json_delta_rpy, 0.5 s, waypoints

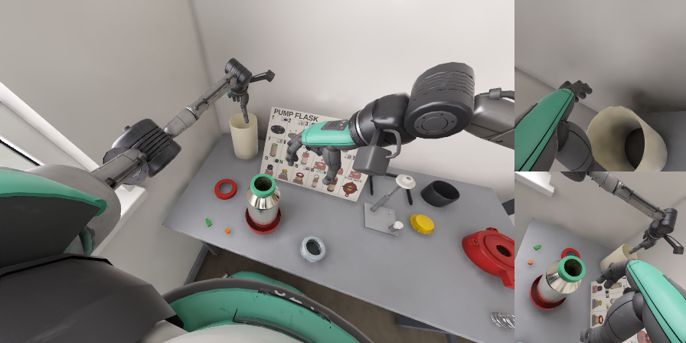R 366 0 1045, 2 0 -100, 41 91 1, 70, tips 15 4 125, 23 90 126, 6 89 125, -10 40 66, -21 39 59. L 692 296 929, -1 -1 -100, -86 -51 1, 96, tips 15 34 109, 21 -128 109, 4 -129 110, -13 -129 106, -30 -124 85. Base. Head 19 48. Camera 106 25 1344, 58 22 -79, 32 -95 -2

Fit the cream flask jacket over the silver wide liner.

{"right": {"position": {"x": -0.1, "y": 0.1, "z": 0.0}, "thumb": {"thumb_x": 0.0, "thumb_y": 0.2, "thumb_z": 0.0}, "index": {"index_x": 0.1, "index_y": 0.6, "index_z": 0.0}, "middle": {"middle_x": 0.0, "middle_y": 0.2, "middle_z": -0.1}, "ring": {"ring_x": 0.0, "ring_y": 0.0, "ring_z": 0.2}, "little": {"little_x": 0.3, "little_y": 0.0, "little_z": 0.0}}, "left": {"position": {"x": -0.5, "y": 0.5, "z": -25.1}, "rotation": {"roll": 0.0, "pitch": -0.1, "yaw": 0.4}, "thumb": {"thumb_x": 0.0, "thumb_y": 1.3, "thumb_z": -0.8}, "index": {"index_x": 0.1, "index_y": -0.5, "index_z": -0.3}, "middle": {"middle_x": 0.1, "middle_y": -0.2, "middle_z": 0.1}, "ring": {"ring_x": -0.1, "ring_y": -0.6, "ring_z": -0.6}, "little": {"little_x": 0.0, "little_y": -0.5, "little_z": 0.3}}, "base": {"forward": -0.1, "left": 0.1, "turn_left": 0.0}}
